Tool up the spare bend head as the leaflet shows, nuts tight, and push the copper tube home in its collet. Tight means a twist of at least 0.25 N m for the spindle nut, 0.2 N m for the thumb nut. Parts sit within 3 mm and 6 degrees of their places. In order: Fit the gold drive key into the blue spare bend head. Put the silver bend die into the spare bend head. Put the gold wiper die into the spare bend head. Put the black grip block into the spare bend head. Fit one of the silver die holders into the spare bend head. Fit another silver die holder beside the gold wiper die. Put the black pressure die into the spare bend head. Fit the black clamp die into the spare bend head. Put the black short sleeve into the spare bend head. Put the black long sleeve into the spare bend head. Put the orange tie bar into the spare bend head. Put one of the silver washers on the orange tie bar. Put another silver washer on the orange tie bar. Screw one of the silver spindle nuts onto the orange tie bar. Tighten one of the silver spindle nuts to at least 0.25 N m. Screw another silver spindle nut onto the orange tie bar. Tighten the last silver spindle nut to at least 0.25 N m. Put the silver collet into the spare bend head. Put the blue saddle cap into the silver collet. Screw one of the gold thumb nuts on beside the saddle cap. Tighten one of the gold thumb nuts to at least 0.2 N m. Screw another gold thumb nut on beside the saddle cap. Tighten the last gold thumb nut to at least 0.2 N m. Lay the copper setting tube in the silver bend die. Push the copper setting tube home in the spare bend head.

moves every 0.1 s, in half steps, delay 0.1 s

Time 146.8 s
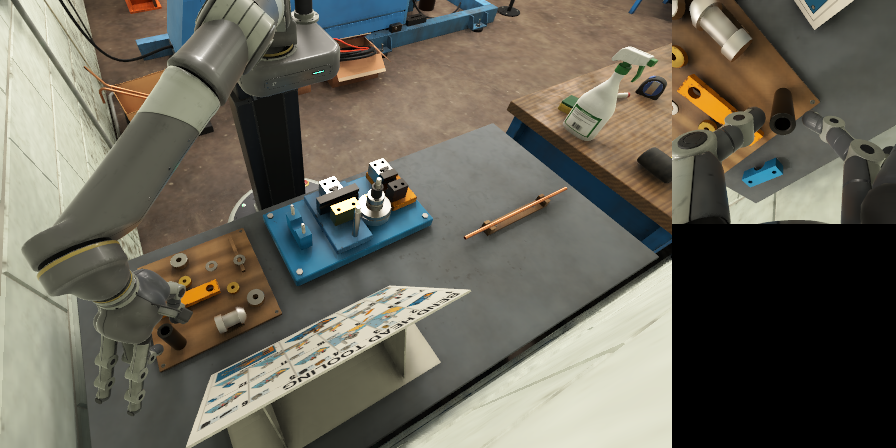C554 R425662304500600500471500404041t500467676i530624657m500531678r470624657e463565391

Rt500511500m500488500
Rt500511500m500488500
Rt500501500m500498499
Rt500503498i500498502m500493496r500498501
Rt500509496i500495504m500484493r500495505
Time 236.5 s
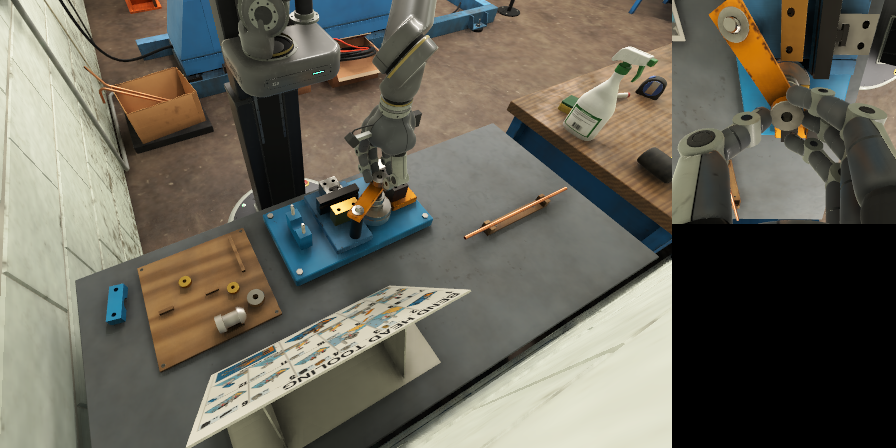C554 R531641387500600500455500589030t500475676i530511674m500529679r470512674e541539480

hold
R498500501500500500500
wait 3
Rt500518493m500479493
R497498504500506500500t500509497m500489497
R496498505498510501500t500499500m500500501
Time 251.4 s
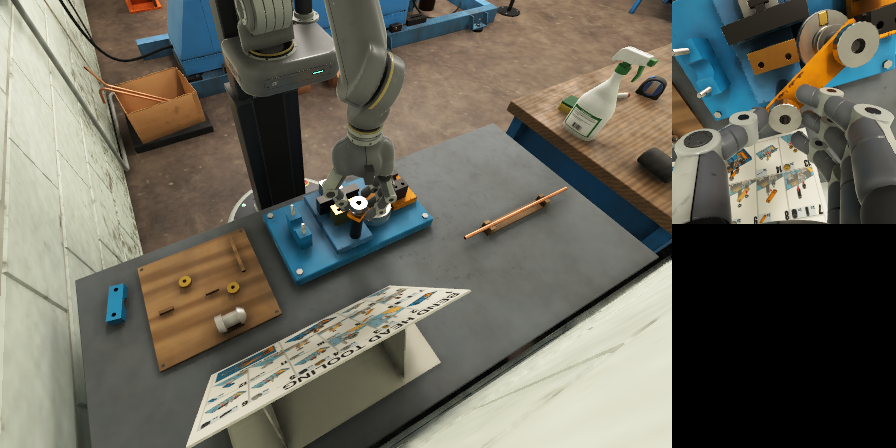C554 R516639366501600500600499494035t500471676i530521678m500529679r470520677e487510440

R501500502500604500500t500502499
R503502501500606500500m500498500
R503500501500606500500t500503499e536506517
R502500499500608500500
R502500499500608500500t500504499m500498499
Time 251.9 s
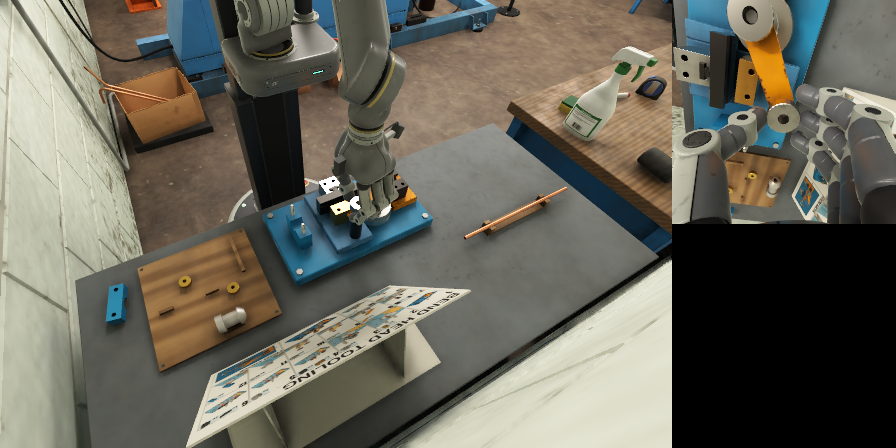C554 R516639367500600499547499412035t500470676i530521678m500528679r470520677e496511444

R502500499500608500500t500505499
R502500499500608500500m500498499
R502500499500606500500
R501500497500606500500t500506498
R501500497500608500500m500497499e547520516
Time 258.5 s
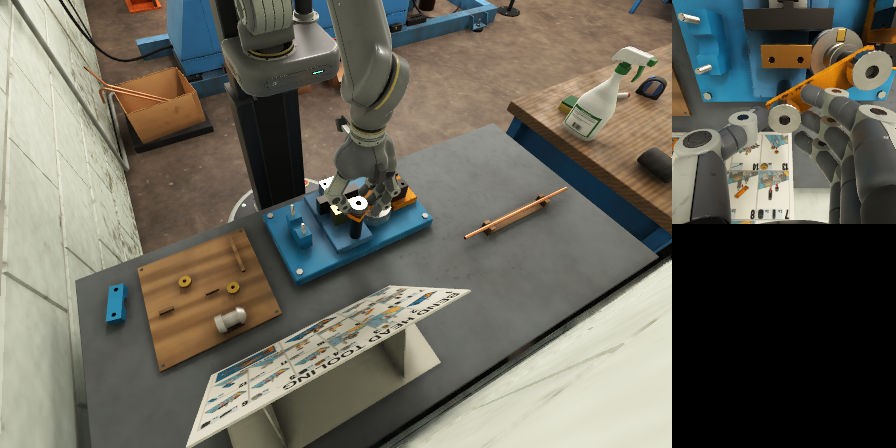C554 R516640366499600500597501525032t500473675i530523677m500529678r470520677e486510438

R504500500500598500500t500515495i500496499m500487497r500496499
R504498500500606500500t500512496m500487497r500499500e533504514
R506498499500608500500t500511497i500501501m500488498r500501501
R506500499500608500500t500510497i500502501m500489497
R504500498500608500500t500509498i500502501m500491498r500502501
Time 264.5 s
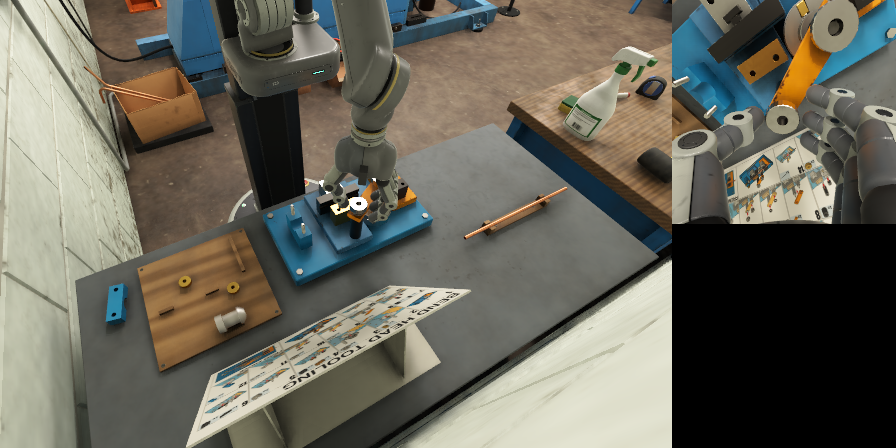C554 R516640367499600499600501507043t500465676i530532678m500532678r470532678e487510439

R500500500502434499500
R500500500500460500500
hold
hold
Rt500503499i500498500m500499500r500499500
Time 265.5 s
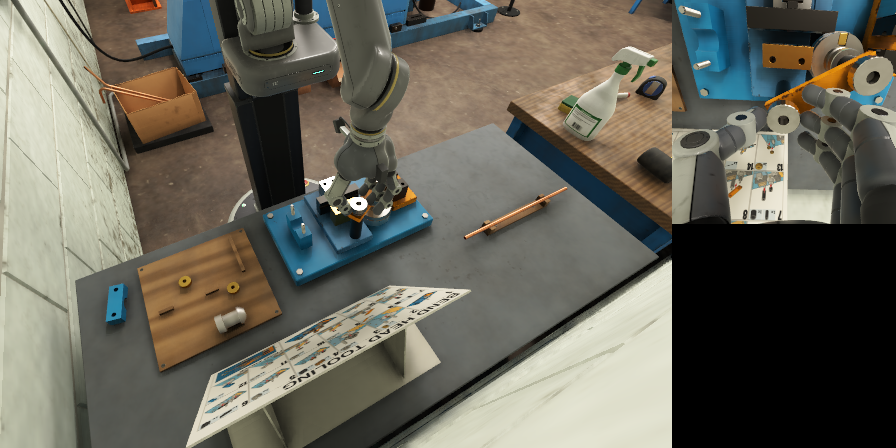C554 R516640367500600500589500545035t500469676i530526678m500528678r470527678e485510438

R500500500500538500500t500510497i500496499m500496499r500497499
R500500500500558500500t500520493i500492497m500491497r500492497
R501500502500580500500t500524491i500489496m500488496r500489497e525502514
R503500501500598500500t500520493i500493498m500489497r500493498
R505498502500604500500t500517494i500496499m500486496r500496499
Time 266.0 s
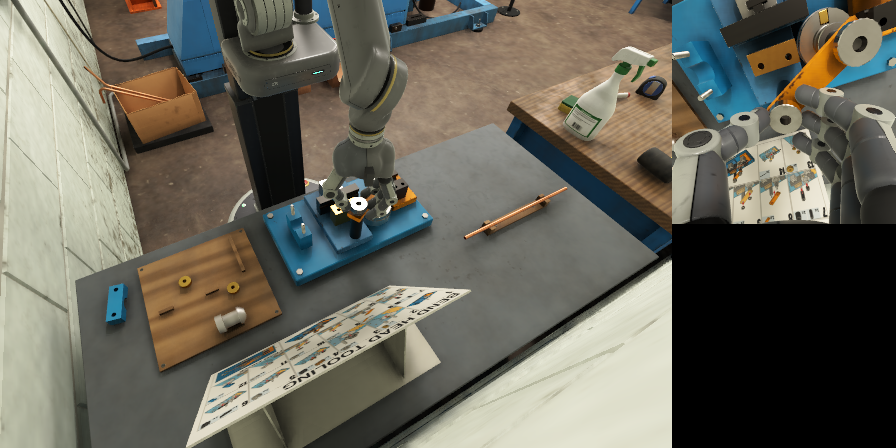C554 R516640367500600500600500492031t500474675i530517675m500529678r470519675e490511440

R506498499500606500500t500514496i500500501m500486497r500499501
R506498499500608500500t500512496i500502501m500488497r500501501
R505498497498610501500t500511497m500489498r500502501
R504500498498612501500t500510497i500503501m500492498r500503501e538508516
R503500496500612500500t500508498i500503501r500503501
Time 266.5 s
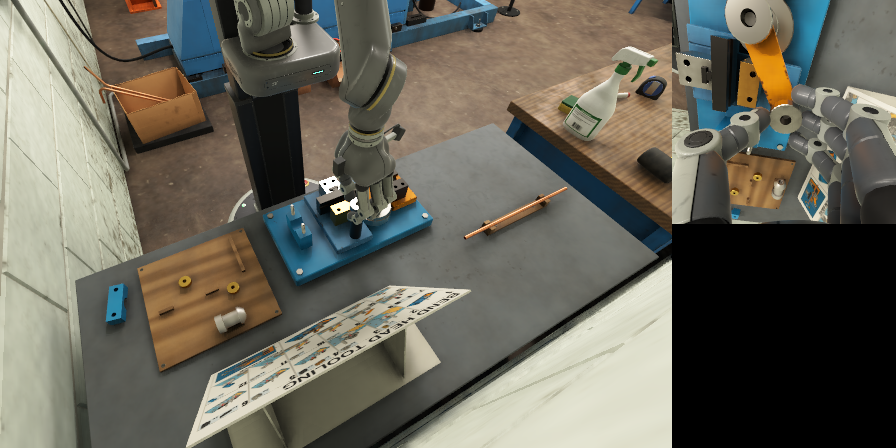C554 R516640367500600500532500405032t500473675i530517676m500528678r470519676e498512444

R503500496500612500500i500503501r500503501
R502500495500612500500t500507498
R501500497500612500500m500493499e543518518
R500500496498612501500t500507498r500501500
R498500496498612501500
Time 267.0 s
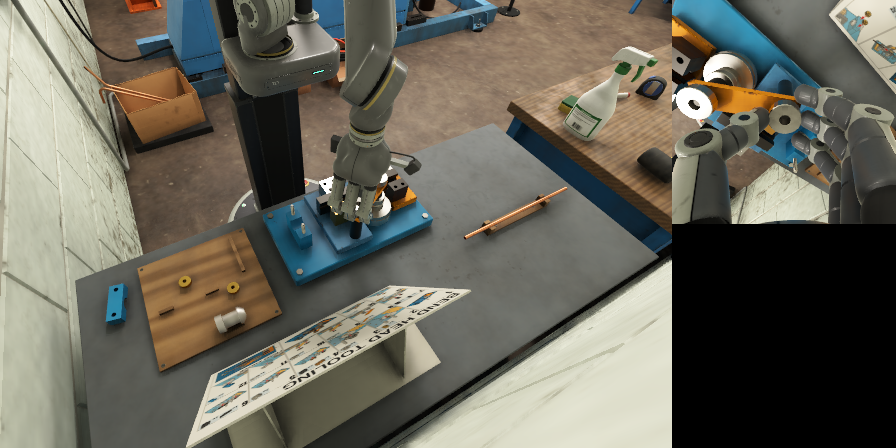C554 R517640367500600501440501420032t500472676i530519677m500528678r470521677e509516448

R498500496500612500500i500501500
R498502496500612500500
R497502499500612500500
R497502499500612500500e556540520
R497502499500612500500
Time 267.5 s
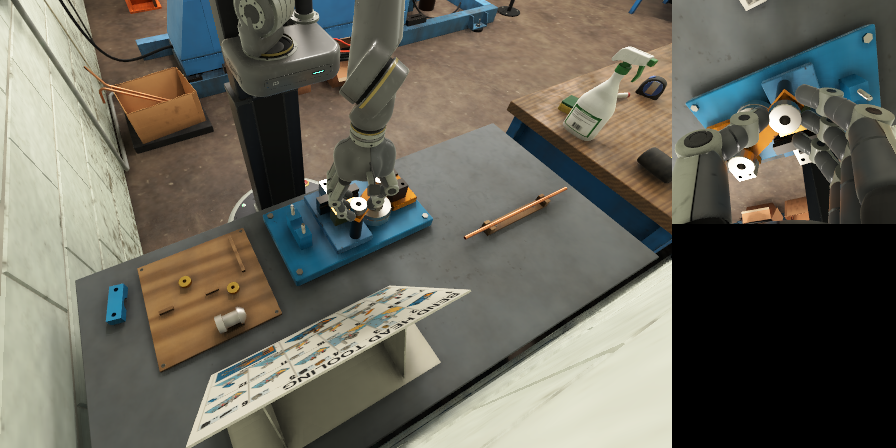C554 R517640366501600500404501527032t500472676i530520677m500528678r470522677e522524453

R496500502501612502500m500493498
R496502502501612502500
R496502502500612500500
R496500502500612500500
R498502501500612500500
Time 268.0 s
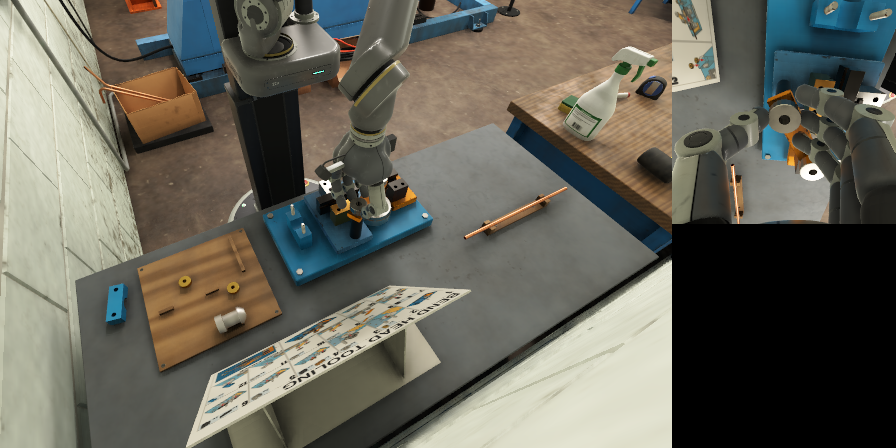C554 R517640366501600499478501598032t500472676i530520677m500527678r470522677e536539458

R498502501501610502500t500509497
R499500503500592500500i500499500m500493498r500499500
R499502503500566500500
R499502503502538499500m500492498
hold
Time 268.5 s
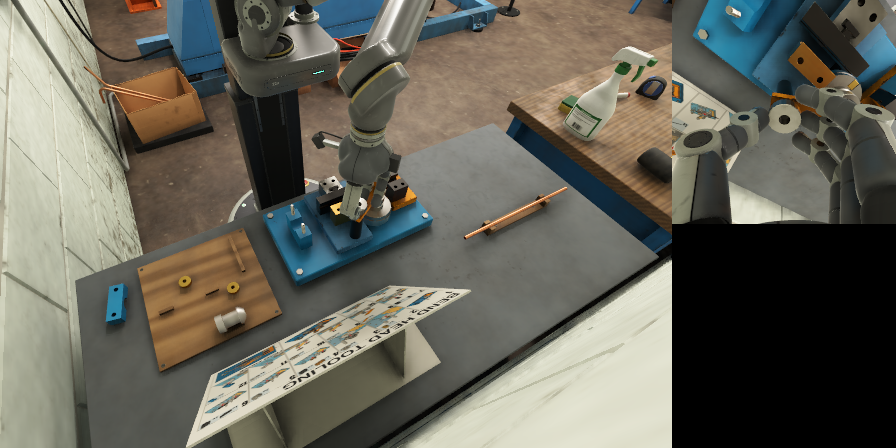C554 R516640366500600499549501587032t500472676i530520677m500527678r470521677e544552460

hold
R499500503500484500500t500507498m500494498
R499500503500462500500t500503499m500497499
R499500503500430500500t500499500i500501500m500501500r500501500
R499500503500400500500t500498500i500502500m500502500r500502500
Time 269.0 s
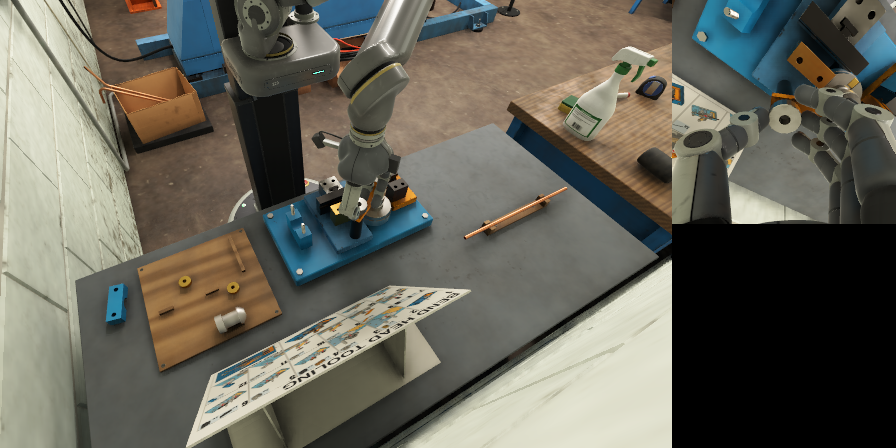C554 R516640366500600499533501594033t500472676i530520677m500528678r470521677e541546459

R499500503501386502500t500497500i500504500m500503500r500504500
R499500503500384500500t500497500i500505500m500504500r500505500
R498500501500384500500t500496500i500509501m500503500r500507501
R497498499500384500500i500508501m500501500r500507501
R499498498500386500500i500506501
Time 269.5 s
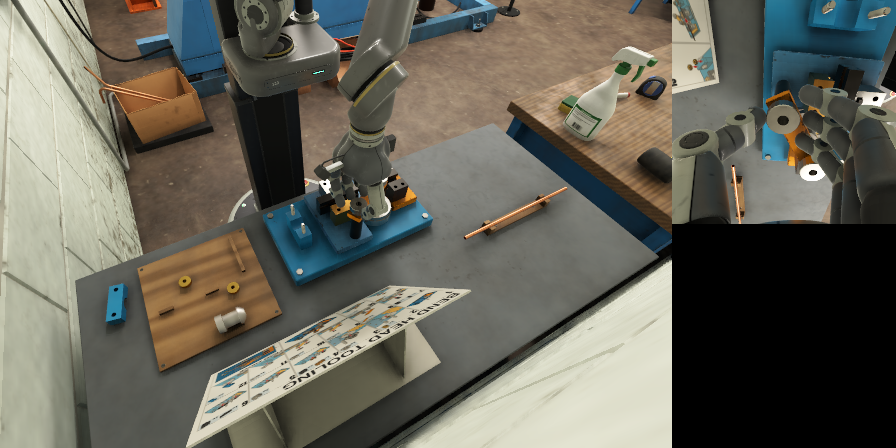C554 R517641366500600500424500565043t500466676i530528677m500532678r470529677e528529455

R501500497500386500500
R500500500500386500500r500502500
R500498500500388500500i500501500
R500498500500388500500
R500500500499386498500e458474484
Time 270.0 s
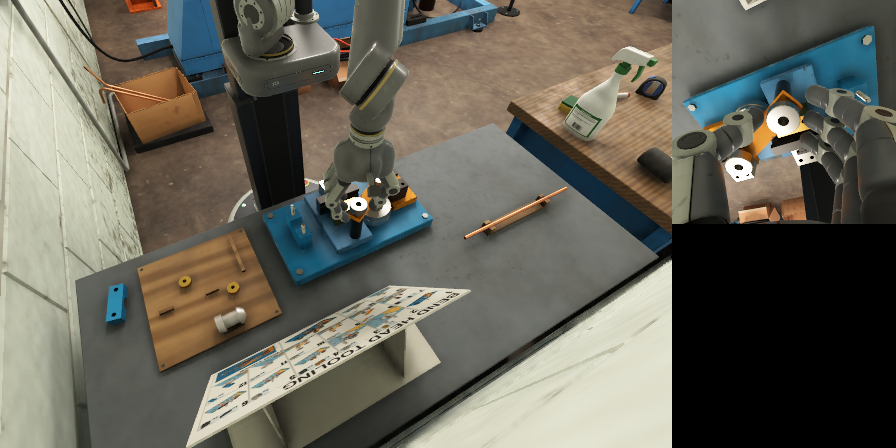C554 R517640366500600500404500471043t500465676i530531678m500532678r470532678e513519450

R500500500500388500500
R500500500500388500500
R502498499500386500500
R500498500500386500500
R500500500500390500500
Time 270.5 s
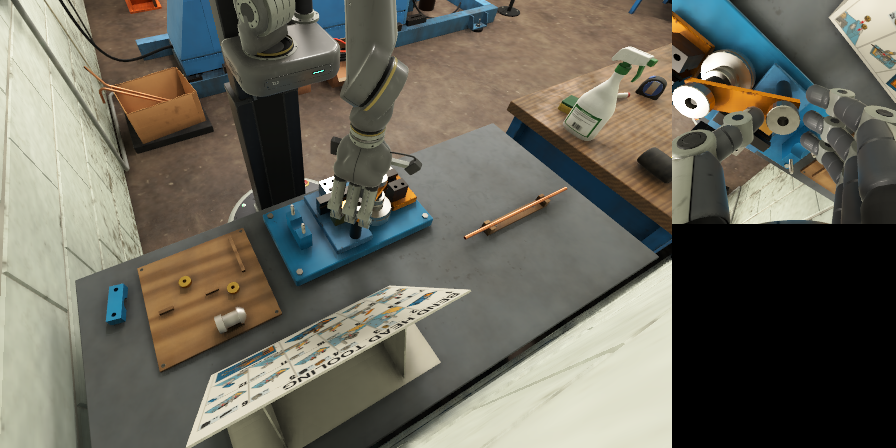C554 R517640367500600500484500401043t500465676i530532678m500532678r470532678e502513445

R500500500502392499500
R500500500502392499500
R501500502500392500500
R501500502500392500500e477496490
R500498500500394500500
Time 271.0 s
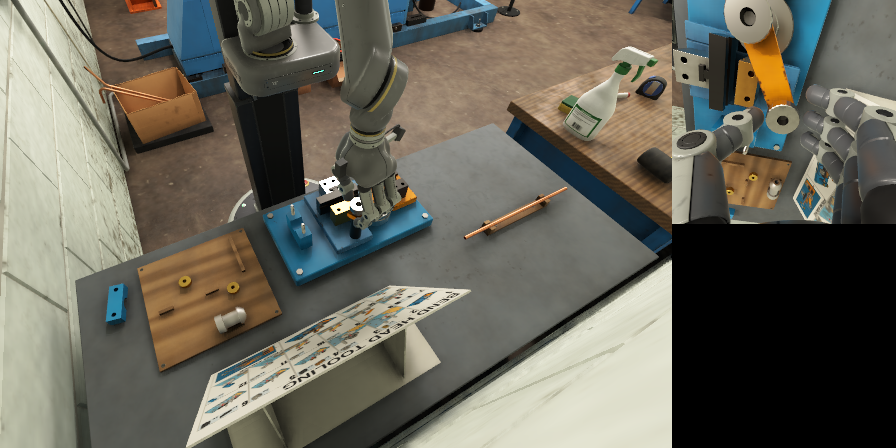C554 R517641367500600500585500447043t500465676i530532678m500532678r470532678e493511441

R500500500500394500500
R498500501500392500500
R501500502500406500500
R501500502500430500500
R500500500500458500500
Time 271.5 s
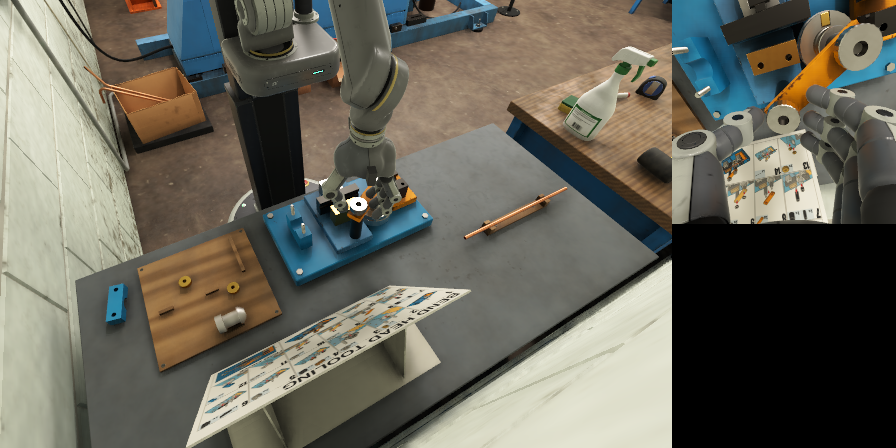C554 R516640367500600500596500529043t500465676i530532678m500532678r470532678e486510438

R499500498500484500500
R500500500
hold
Rt500501500m500499500
R500500500500502500500t500505500i500496500m500495500r500496500
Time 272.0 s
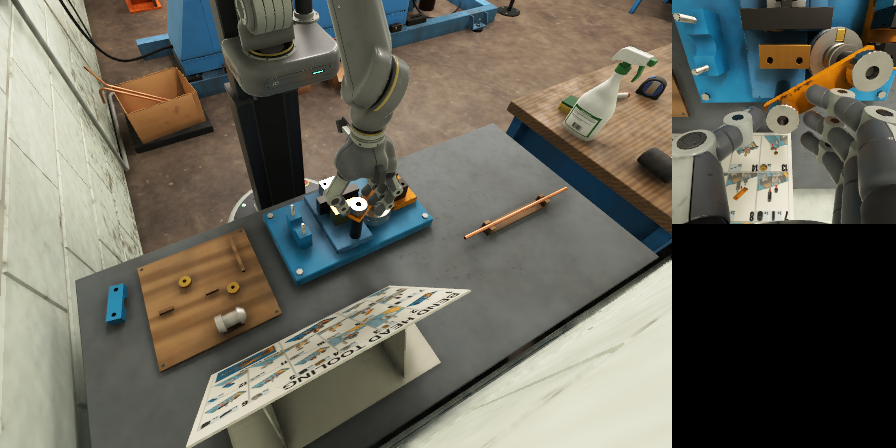C554 R516641367500600499591500541043t500465676i530532678m500532678r470532678e485510438

hold
R500500500500504500500t500505500i500496500m500495500r500496500
R500498500500506500500t500501500i500496500m500495500r500496500
R500498500500510500500i500496500r500496500
R500500500500514500500t500506498i500499500m500497499r500499500
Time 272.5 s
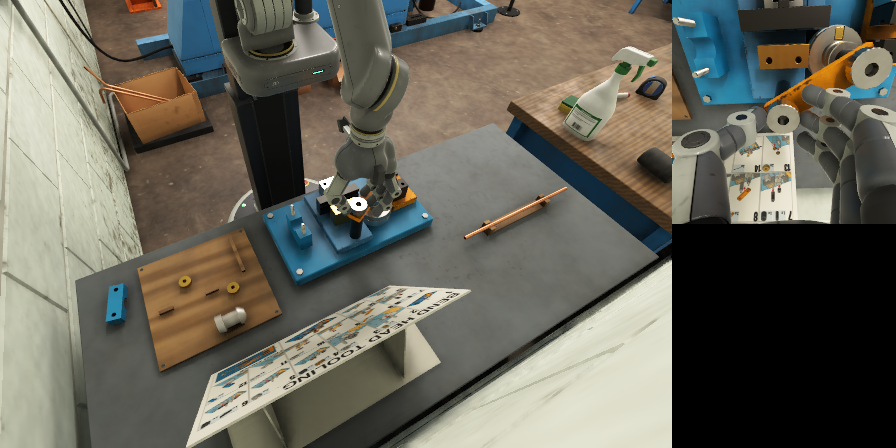C554 R516640367500600500593500536034t500469676i530526678m500527679r470526678e486510438

R498500501500528500500t500516495i500495498m500493497r500495498
R498500501500548500500t500524491i500491497m500488496r500491497
R500500500500572500500t500521492
R503498501500596500500t500518494m500485496e530504514
R504498500500606500500t500515495r500499500
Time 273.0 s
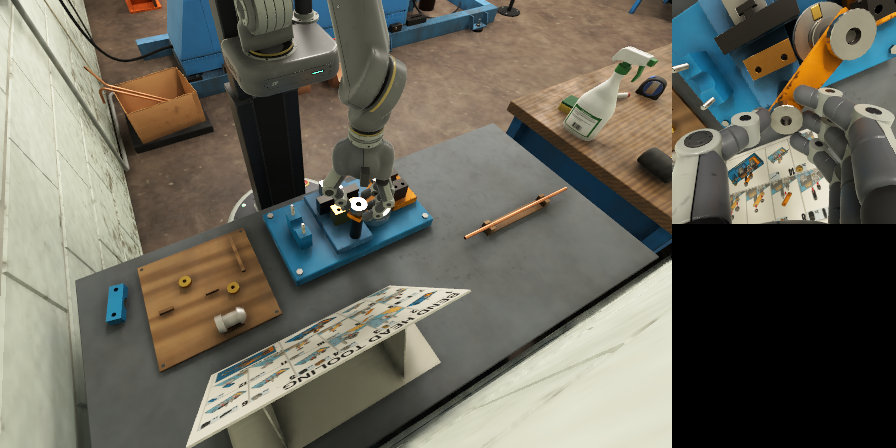C554 R516641367500600500595500470031t500474675i530517675m500529678r470517675e490511440

R504498498500610500500t500513496i500501501m500486496r500501501
R503498496500610500500t500512497i500502501m500487497r500502501
R503498496500610500500t500510497i500503501m500489497r500503501
R503500496498610501500t500509497i500503501
R500500496498610501500t500508498i500503501m500490498r500503501e541512517
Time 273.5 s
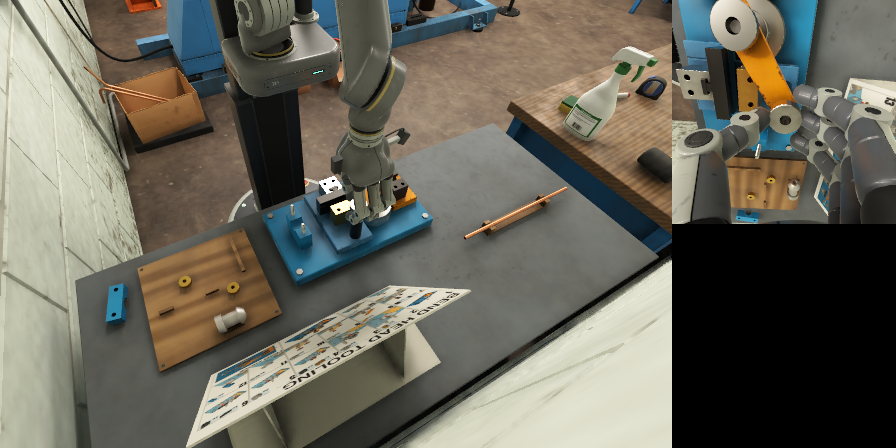C554 R517641367500600500520500402031t500473675i530520676m500528678r470520676e498512444

R500500496500610500500
R500500496500610500500t500508498
R498500496500610500500
R498500496500610500500t500508497i500501500m500492497r500501500
R496500497501610502500t500507498m500492498
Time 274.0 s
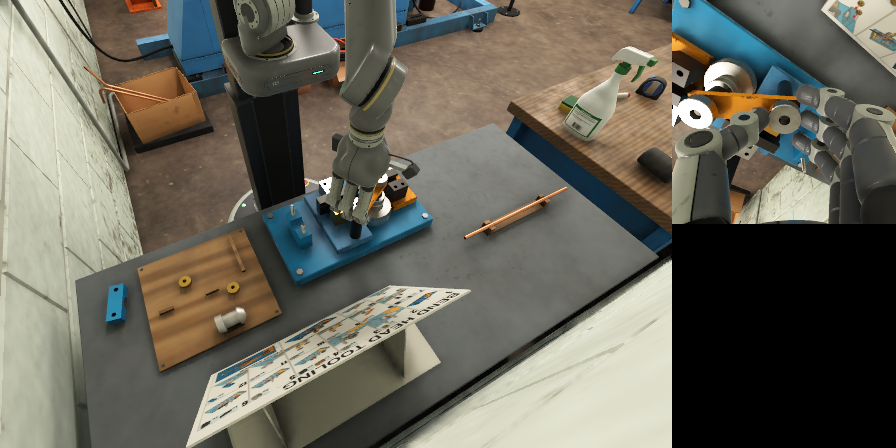C554 R517641367501600501424501435032t500472676i530521677m500527678r470522677e508516448

R496500497499610503500e551526520
R496500497498610501500t500508498
R497500499498610501500t500509497
R496500500500610500500m500491498
R496500500500610500500
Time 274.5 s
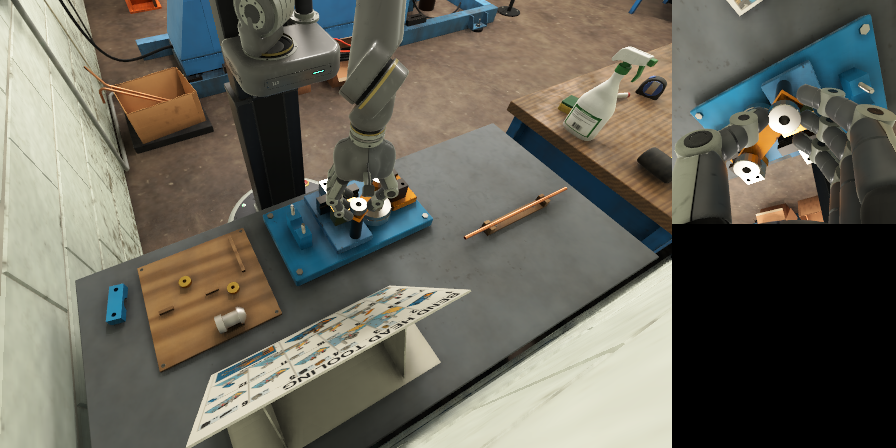C554 R517641366501600500406501535032t500472676i530522677m500527679r470522677e522524453

R496500500500610500500t500509497e557550518
R496500500501610502500
R498502501501610502500t500510497i500499500r500499500
R498502501500610500500
R496500502500610500500m500491497
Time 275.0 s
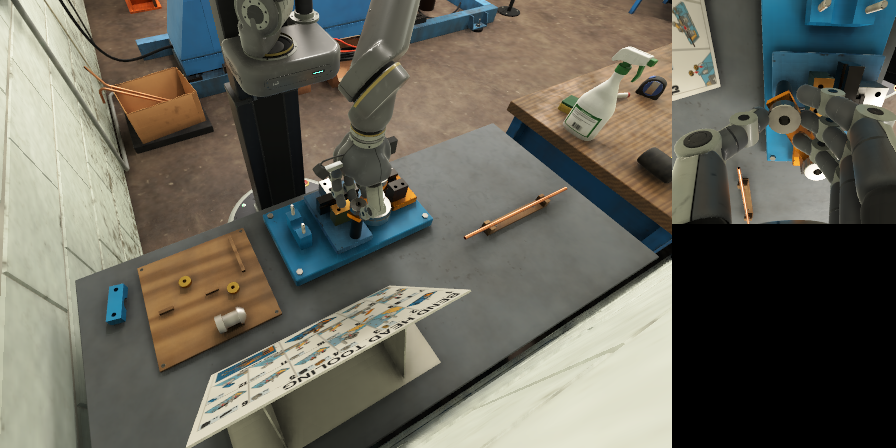C554 R517641366501600500474500597032t500472676i530521677m500527679r470522677e536538458

R498500501500610500500
R499500503500596500500
R499500503500572500500
R499500503500542500500
R499500503500516500500
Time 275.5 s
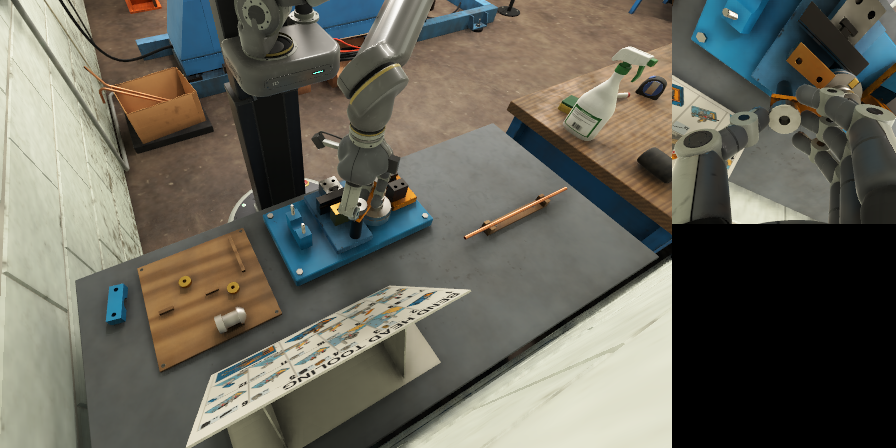C554 R516641366500600499550501586032t500472676i530521677m500527678r470522677e544551460

hold
hold
R500500500500500500500
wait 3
R499500503500484500500t500507498i500501500m500493498
R499500503501462502500t500502499i500501500m500497499
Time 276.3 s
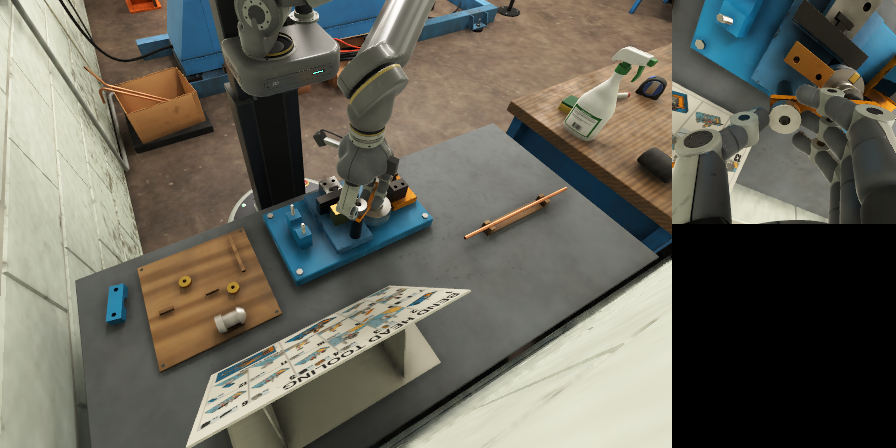C554 R516641366500600499547501589032t500472676i530521677m500527678r470522677e544551460

R499500503501432502500t500499500m500501500r500501500
R499500503500404500500t500498500i500502500m500502500r500502500
R499500503502390499500t500497500i500503500m500503500r500504500
R500500500500388500500t500497500i500505500m500504500r500505500
R500500500500388500500t500496500i500507501r500507501
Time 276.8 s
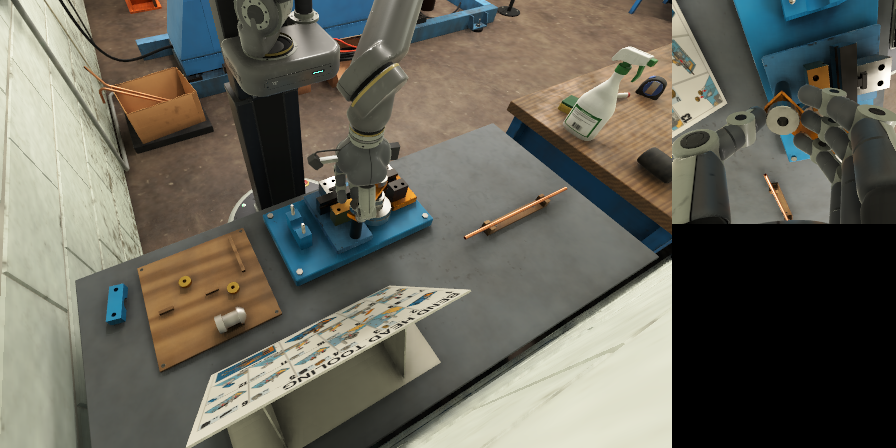C554 R516641366500600500461500592039t500468676i530524677m500531678r470525677e535536457

R498498501500388500500t500497500i500507501r500506501
R497498499500390500500t500499500
R497498499500392500500r500503501
R501498497500390500500
R501500497499390498500
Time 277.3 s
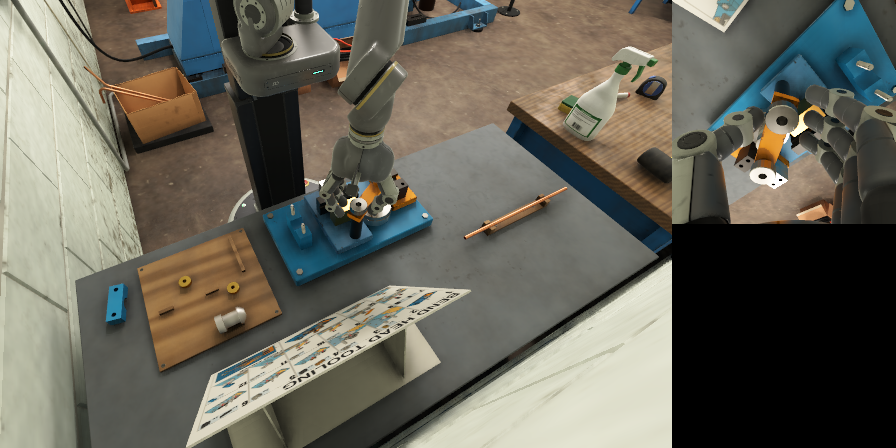C554 R517641366500600501400500509043t500466676i530531678m500533679r470531678e520523452

R499500498499390498500m500499500
R498498501500390500500
R501498502500392500500
R502500499500392500500
R499500498500390500500e467486484
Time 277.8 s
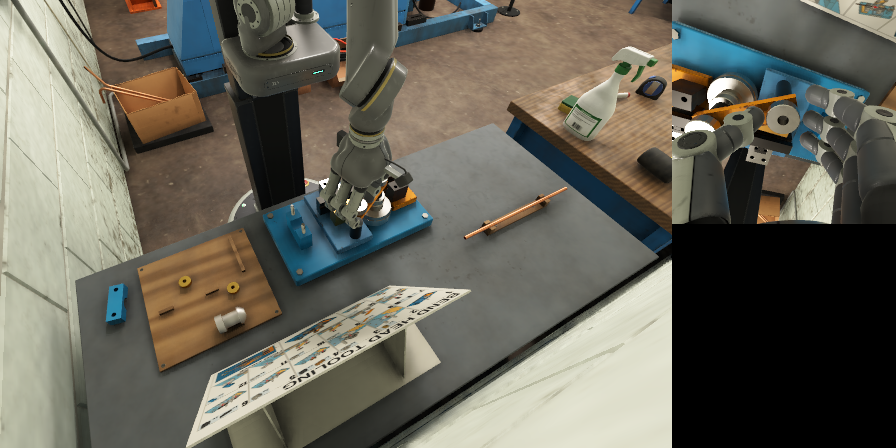C554 R517641367500600500445500417043t500466676i530531678m500532679r470532678e507515447

R500498500500390500500
R501500502500390500500
R500500500500392500500
R500500500500392500500
R501500502502390499500
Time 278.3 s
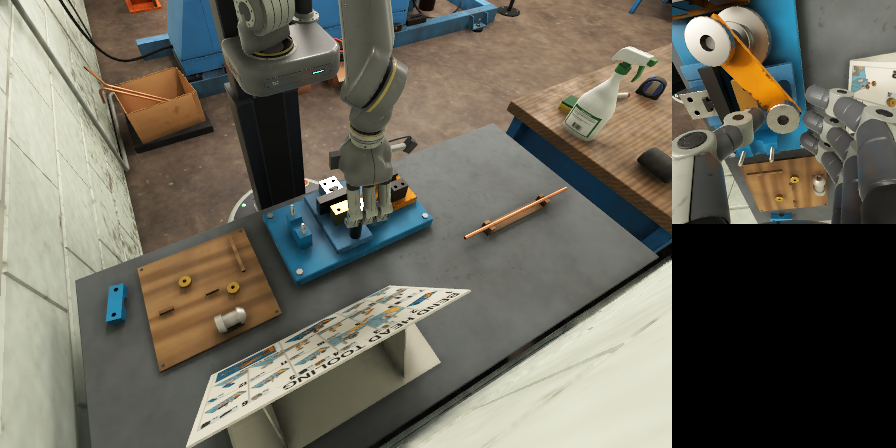C554 R517641367500600500547500412043t500466676i530531678m500532679r470532678e497512443

R501500502500390500500
R500500500500392500500
R500498500500392500500
R500498500500394500500e479498491
R498500501500396500500
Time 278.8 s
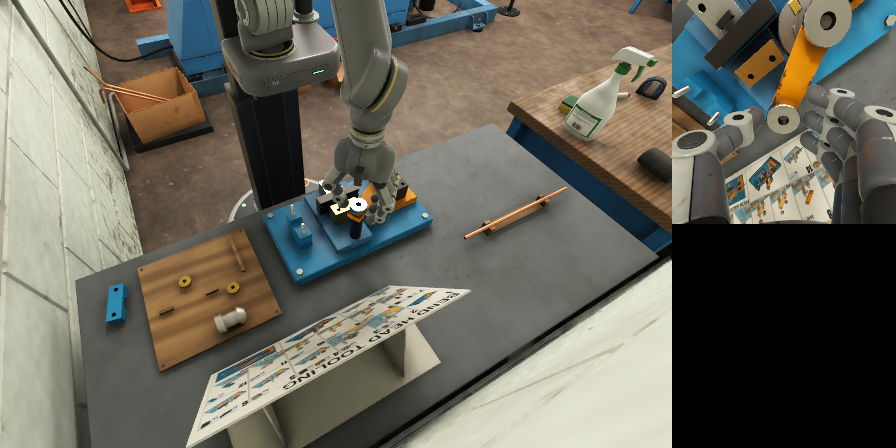C554 R516641367500600499600500498043t500466676i530531678m500532679r470532678e489510439

R501502502500396500500
R500500500500396500500
R498498501500396500500
R498498501500410500500
R500500500500434500500
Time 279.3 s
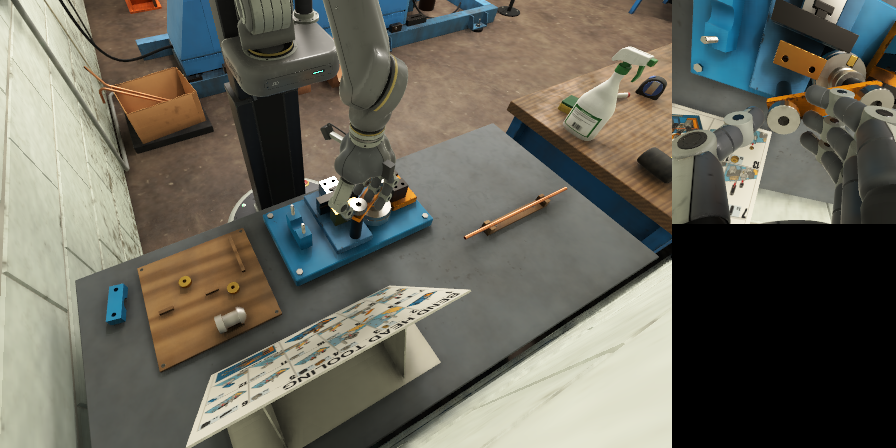C554 R516641367500600499558500581043t500466676i530531678m500532679r470532678e482510436

R502500499500462500500
R500500500500486500500
hold
hold
R500500500500502500500t500502500i500499501m500497500r500498500
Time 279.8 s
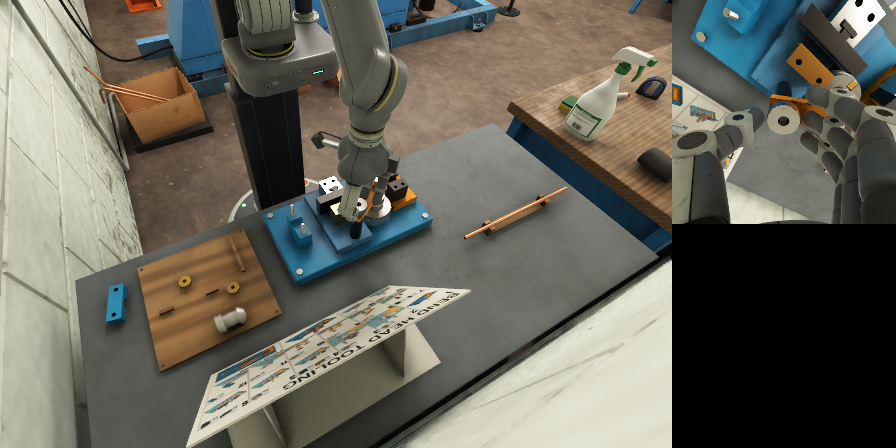C554 R516641366500600499543500590043t500466676i530531678m500532679r470532678e480510435

R500500500500504500500t500510500i500491501m500489500r500489500
R500500500500504500500t500512500i500488500m500488500r500488500
R500500500500506500500t500503499i500498499m500498499r500499499
R500500500500512500500t500510496i500498498m500494497r500499498
R502502499500520500500t500520492i500495497m500488495r500495497
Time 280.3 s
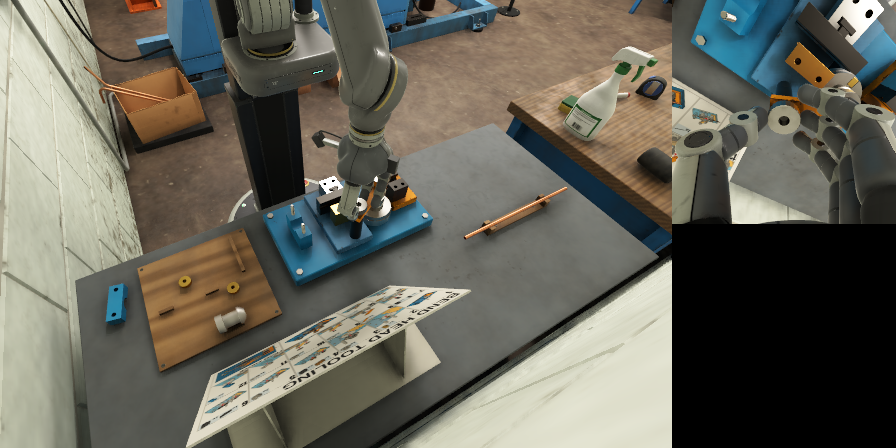C554 R516641366500600499549500587034t500471676i530524677m500528679r470524677e481510436

R503500501500538500500t500525490i500491497m500485495r500490497
R504500503500558500500t500523491m500484495
R504500503500580500500t500524490i500493498m500479494r500493498
R505498502500598500500t500523491i500495499m500478494r500495499e533502514
R507498501500608500500m500477494
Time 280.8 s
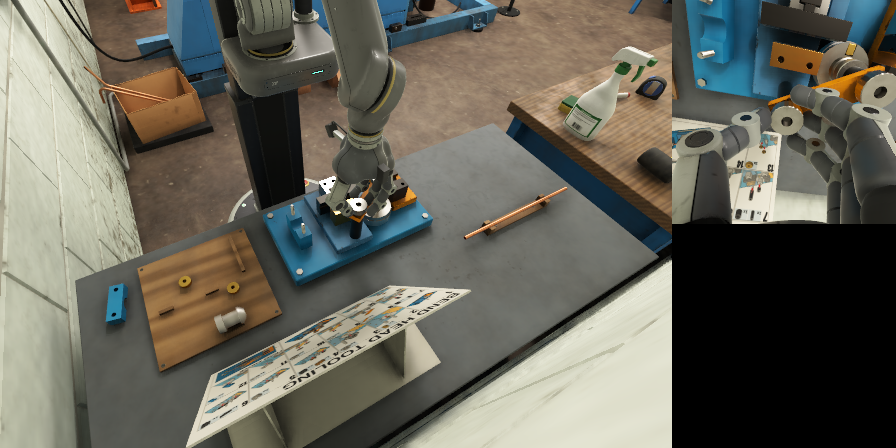C554 R515641366500600500591500541031t500475675i530513674m500530679r470513674e485510437

R507498501500610500500i500498500
R508498498501608502500m500477493
R507500496499608503500
R507500496498608501500
R506498494498608501500
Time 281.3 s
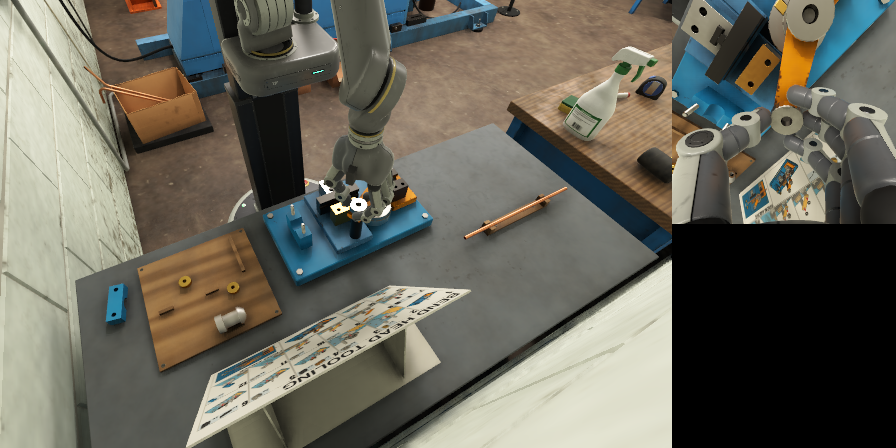C554 R516641368500600501575501433031t500475675i530511674m500529679r470511674e493511441

R505500493500610500500
R504500491500610500500e540510515
R503498492498608501500
R500498491499608503500
R498498492501608502500
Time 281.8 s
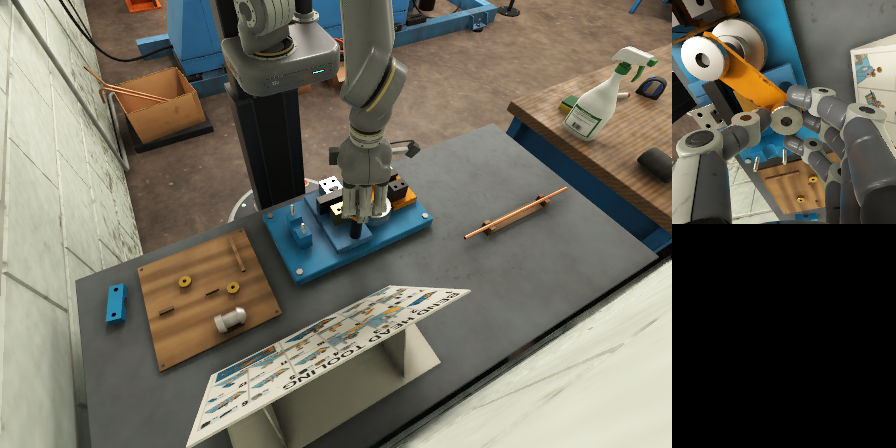C554 R517641368500600501479501402031t500474675i530511674m500529679r470511674e503514445

R498500492500608500500
R495500491498610501500
R494498492498610501500
R493500495500610500500e548526518
R493500495500608500500
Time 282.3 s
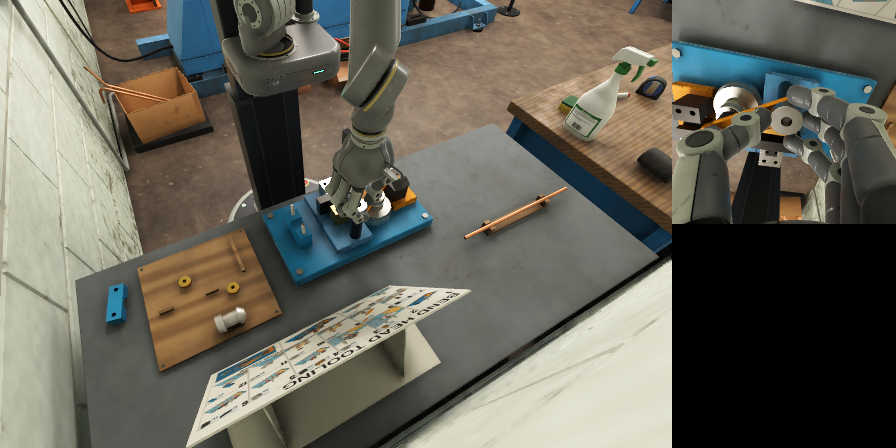C554 R518641367501600500405501470031t500475675i530511674m500529679r470511674e514519450

R494498497501608502500
R493498499501610502500
R493500499500610500500
R492498502500608500500
R493498504500602500500
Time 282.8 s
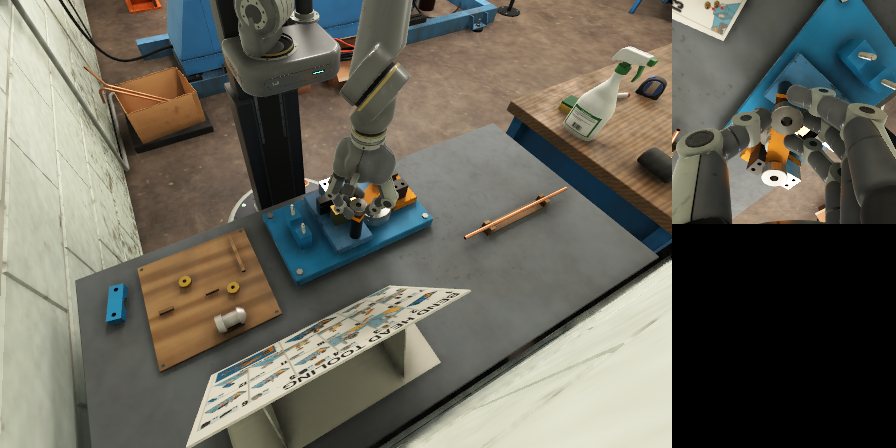C554 R517641366501600500419500559031t500474675i530511674m500529679r470511674e527529454

R495500503498588501500
R495500503500554500500t500524491i500499500m500476493r500499500
Rt500523491
R498500501500500500500
Rm500475492
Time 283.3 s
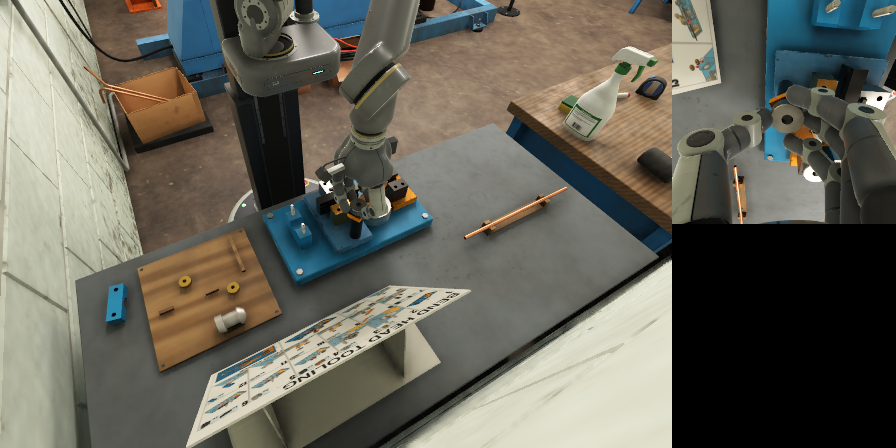C554 R517641365501600500448501586030t500476675i530510674m500530679r470510674e533534456

hold
hold
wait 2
R496500502500510500500t500520492m500475492
R496500502500520500500t500519493i500501500r500501500
R497500504500522500500m500476492
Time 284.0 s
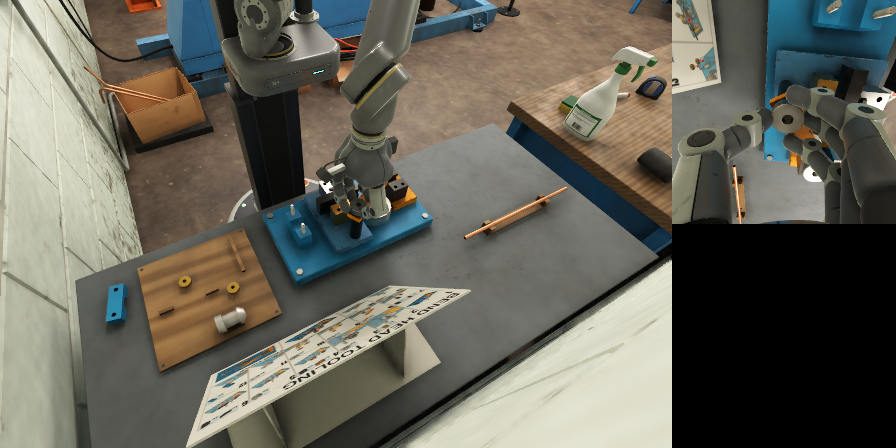C554 R517641365500600500452500588030t500476675i530510674m500530679r470510674e533535456

R497500504500520500500t500518493
R499500503500514500500
hold
hold
R496500500500518500500
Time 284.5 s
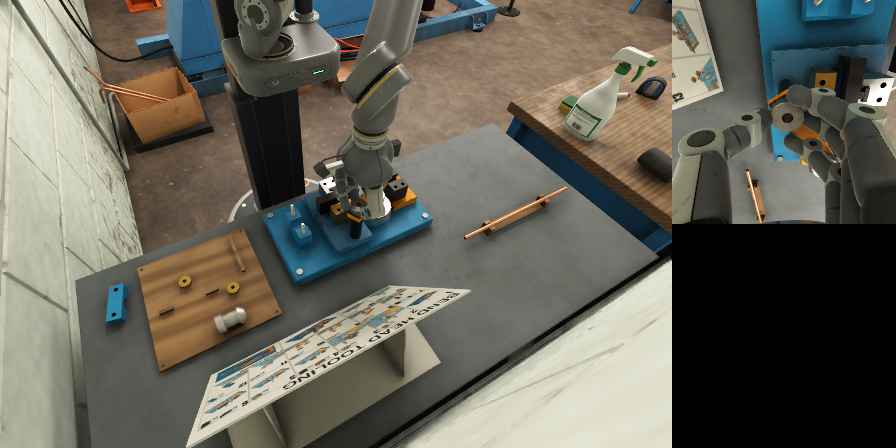C554 R518641366500600500462500593031t500476675i530511674m500530679r470511674e535536457

R496500502500532500500
R496500502500536500500
R494500501500536500500
R495498503500524500500
R498500501500492500500
